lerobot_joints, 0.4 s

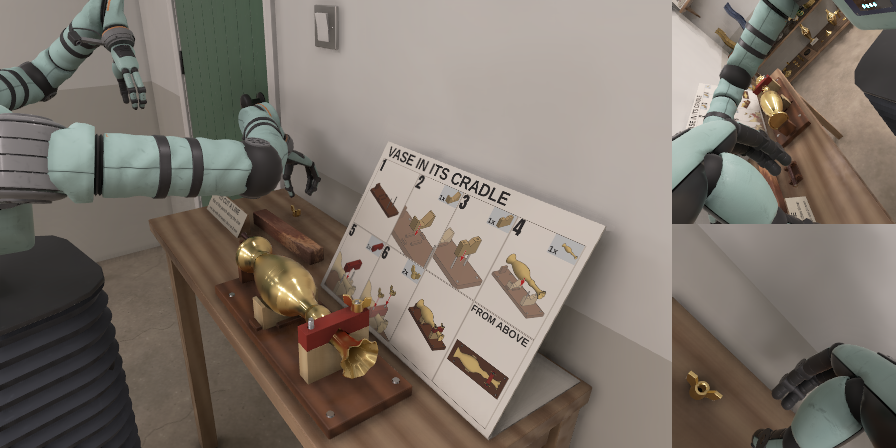R joints 80 37 -63 78 71 -96 103, 652 -119 87, -1 0 -100, 96 -28 -1, 29, tips 13 19 104, 17 60 106, 4 60 106. L joints 76 61 -27 114 151 -109 12, 400 128 302, 0 0 -100, 13 99 0, 55, tips 13 -5 105, 18 -72 105, 3 -73 105. Torso joints 206. Base. Camera -75 -920 522, 65 62 -44, 68 -73 0
{"right_j1.pos": 79.9, "right_j2.pos": 37.4, "right_j3.pos": -62.7, "right_j4.pos": 78.4, "right_j5.pos": 71.3, "right_j6.pos": -95.8, "right_j7.pos": 102.9, "right_grip.pos": 36, "right_thumb_x.pos": 12.8, "right_thumb_y.pos": 18.9, "right_thumb_z.pos": 104.4, "right_index_x.pos": 17.4, "right_index_y.pos": 60.4, "right_index_z.pos": 105.7, "right_middle_x.pos": 3.9, "right_middle_y.pos": 60.3, "right_middle_z.pos": 105.6, "left_j1.pos": 76.3, "left_j2.pos": 61.0, "left_j3.pos": -27.1, "left_j4.pos": 113.5, "left_j5.pos": 151.2, "left_j6.pos": -108.7, "left_j7.pos": 12.0, "left_grip.pos": 68, "left_thumb_x.pos": 13.1, "left_thumb_y.pos": -5.4, "left_thumb_z.pos": 104.7, "left_index_x.pos": 17.9, "left_index_y.pos": -72.3, "left_index_z.pos": 105.4, "left_middle_x.pos": 3.4, "left_middle_y.pos": -72.7, "left_middle_z.pos": 105.1, "t1.pos": 205.6, "forward.pos": 0.0, "left.pos": 0.0, "turn_left.pos": 0.0}

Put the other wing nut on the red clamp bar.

{"right_j1.pos": 83.2, "right_j2.pos": 26.6, "right_j3.pos": -63.8, "right_j4.pos": 62.5, "right_j5.pos": 67.6, "right_j6.pos": -93.2, "right_j7.pos": 103.0, "right_grip.pos": 36, "right_thumb_x.pos": 12.9, "right_thumb_y.pos": 18.7, "right_thumb_z.pos": 104.5, "right_index_x.pos": 17.4, "right_index_y.pos": 60.5, "right_index_z.pos": 105.8, "right_middle_x.pos": 3.9, "right_middle_y.pos": 60.4, "right_middle_z.pos": 105.7, "left_j1.pos": 76.3, "left_j2.pos": 61.0, "left_j3.pos": -27.0, "left_j4.pos": 113.6, "left_j5.pos": 151.2, "left_j6.pos": -108.6, "left_j7.pos": 12.0, "left_grip.pos": 68, "left_thumb_x.pos": 13.2, "left_thumb_y.pos": -5.1, "left_thumb_z.pos": 104.2, "left_index_x.pos": 18.0, "left_index_y.pos": -72.4, "left_index_z.pos": 105.4, "left_middle_x.pos": 3.4, "left_middle_y.pos": -72.3, "left_middle_z.pos": 105.1, "t1.pos": 205.6, "forward.pos": 0.0, "left.pos": 0.1, "turn_left.pos": 0.0}
